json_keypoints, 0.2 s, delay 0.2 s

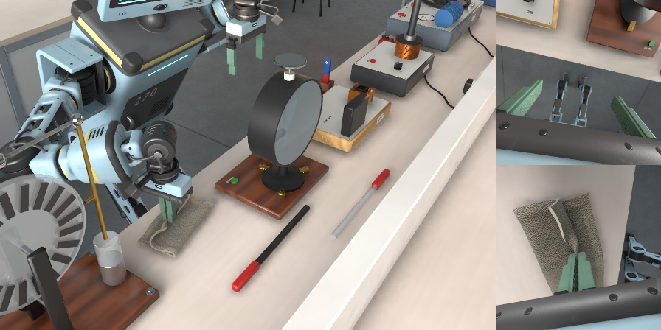R 505 -366 27, 0 1 -100, -98 -19 0, 4. L 431 36 240, 0 0 -100, 0 -100 0, 110. Camera 1143 -936 820, -47 64 -61, 81 59 1
{"right": {"points": [504.7, -366.4, 147.1, 516.4, -363.4, 27.1, 493.2, -367.9, 27.0]}, "left": {"points": [430.8, 35.9, 360.5, 430.8, -29.2, 240.5, 430.8, 100.8, 240.4]}}

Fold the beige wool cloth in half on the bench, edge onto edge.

{"right": {"points": [479.9, -371.4, 148.5, 509.0, -365.2, 31.8, 488.4, -369.2, 28.4]}, "left": {"points": [430.7, 35.9, 360.5, 430.7, -29.2, 240.5, 430.7, 100.8, 240.5]}}
